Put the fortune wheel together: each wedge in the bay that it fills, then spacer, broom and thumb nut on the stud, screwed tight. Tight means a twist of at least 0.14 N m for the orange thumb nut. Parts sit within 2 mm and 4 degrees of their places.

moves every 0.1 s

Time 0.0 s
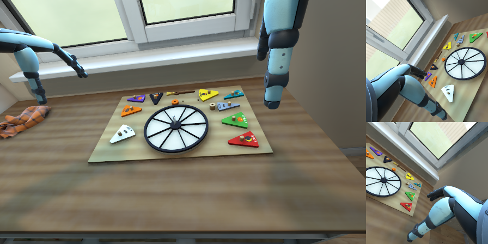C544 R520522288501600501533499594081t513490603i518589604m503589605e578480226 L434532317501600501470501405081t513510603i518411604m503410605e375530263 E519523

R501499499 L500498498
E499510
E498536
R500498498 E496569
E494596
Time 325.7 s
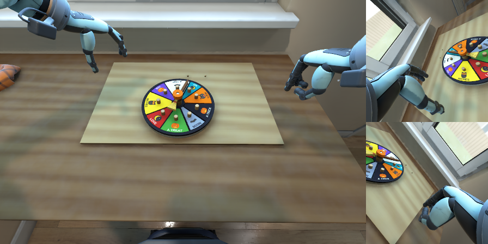C556 R558558308501600500489500599016t515526596i514565608m504544589e624513243 L453556334502600501439502421071t513503605i518419605m503419605e386516264 E500535

Rt497458515i501529496m499549525
Ri503517497
Rt500490498i503509498
Rt500496499m500507500
hold
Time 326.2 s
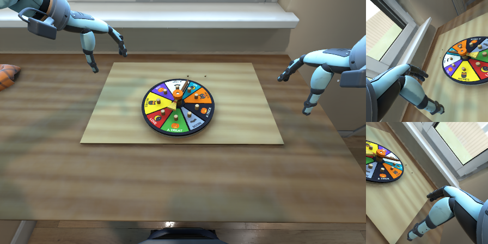C556 R558559308501600500489500599081t513491604i518587605m503588606e624513242 L453556334502600501439502421071t513503605i518419605m503419605e386516264 E500535

Rm500502500
hold
hold
hold
hold
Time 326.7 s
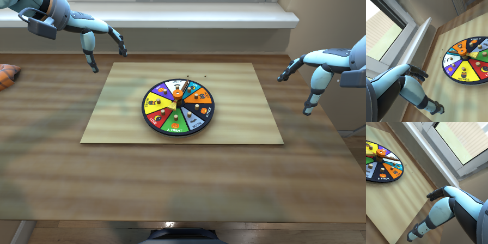C556 R558559308501600500489500599081t513490603i518587605m503590606e624513242 L453556334502600501439502421071t513503605i518419605m503419605e386516264 E500535

hold
hold
hold
hold
hold
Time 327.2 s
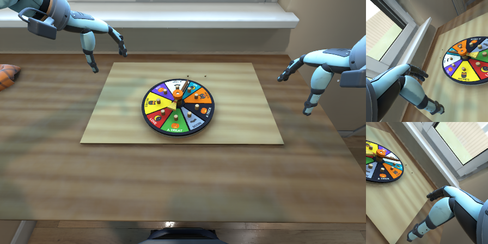C556 R558559308501600500489500599081t513490603i518587605m503590606e624513242 L453556334502600501439502421071t513503605i518419605m503419605e386516264 E500535

done
